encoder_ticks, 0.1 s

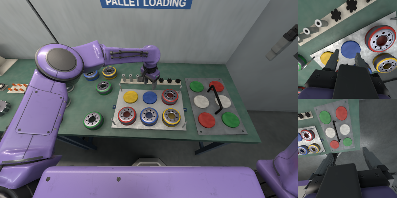R joints 152 0 -44 77 50 -100 -13, 475 -490 384, 0 0 -100, 0 -100 0, 94. L joints 110 0 52 67 -32 -78 34, 564 -6 114, 1 0 -100, -64 -77 0, 52. Torso joints 805. Base. Head 0 57. Camera 120 0 647, 54 0 -84, 0 -100 0
3778,2049,1543,2921,2616,913,1904,94,3298,2053,2635,2809,1683,1164,2431,52,805,0,0,2048,2049,2699

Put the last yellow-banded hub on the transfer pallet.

3778,2048,1543,2922,2616,915,1903,94,3327,2174,2624,2886,1659,1159,2384,52,805,0,0,2048,2049,2699
